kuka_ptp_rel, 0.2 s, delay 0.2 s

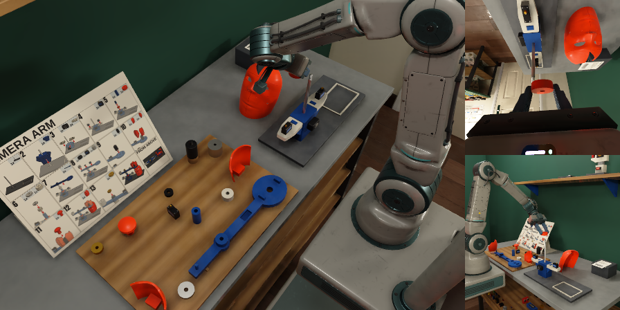R joints -4 7 -1 122 -50 66 -61, 438 -141 279, -1 -70 -71, 100 1 -2, 42. Torso joints 500. Base. Camera 50 613 946, 39 -49 -78, -78 -63 0

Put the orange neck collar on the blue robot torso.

PTP_REL {A1 0.57, A2 -0.61, A3 -0.43, A4 0.95, A5 -0.48, A6 -0.85, A7 -0.27}
GRIP(32.4)
